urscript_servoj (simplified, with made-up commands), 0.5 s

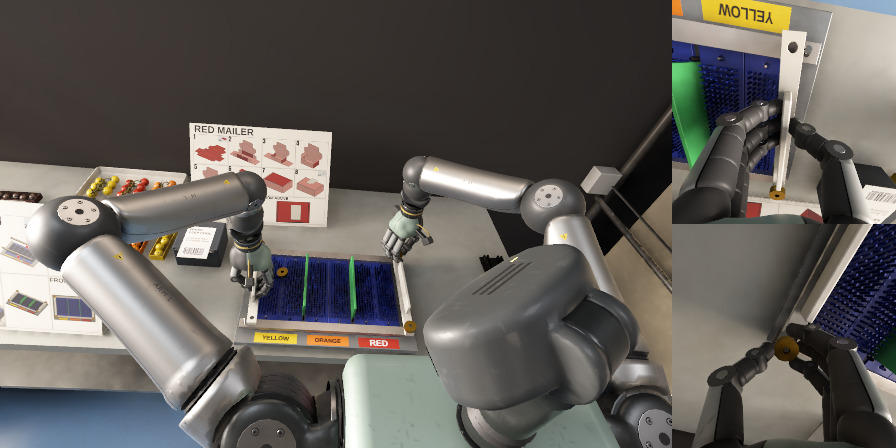R joints 113 2 -130 65 -65 40 32, 628 -67 44, -7 0 -100, -51 86 3, 24, tips 0 -19 145, 23 12 146, 0 22 148, -23 12 146. L joints 130 54 -134 113 -70 20 57, 478 322 55, -2 -5 -100, -6 100 -5, 2, tips 0 11 144, 23 -8 146, 0 -8 146, -23 -8 147. Torso joints 671. Base. Camera -83 214 806, 73 -9 -68, -2 -99 11
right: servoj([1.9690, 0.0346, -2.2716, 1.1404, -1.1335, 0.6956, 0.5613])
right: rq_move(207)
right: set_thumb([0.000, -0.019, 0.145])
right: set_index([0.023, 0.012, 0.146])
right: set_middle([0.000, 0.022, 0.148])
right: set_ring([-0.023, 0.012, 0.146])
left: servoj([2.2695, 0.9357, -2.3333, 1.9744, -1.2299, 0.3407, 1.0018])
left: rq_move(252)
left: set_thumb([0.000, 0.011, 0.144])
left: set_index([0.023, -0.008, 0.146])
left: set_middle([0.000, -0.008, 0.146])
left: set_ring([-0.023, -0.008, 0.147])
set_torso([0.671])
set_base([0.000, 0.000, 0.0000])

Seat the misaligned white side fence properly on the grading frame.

right: rq_move(237)
right: set_thumb([0.000, -0.016, 0.144])
right: set_middle([0.000, 0.013, 0.146])
left: servoj([2.2650, 0.8996, -2.3288, 1.9211, -1.2579, 0.4056, 0.9741])
left: rq_move(255)
left: set_thumb([0.000, -0.018, 0.127])
left: set_index([0.023, 0.007, 0.138])
left: set_middle([0.000, 0.008, 0.138])
left: set_ring([-0.023, 0.010, 0.138])
set_base([0.000, 0.000, -0.0004])
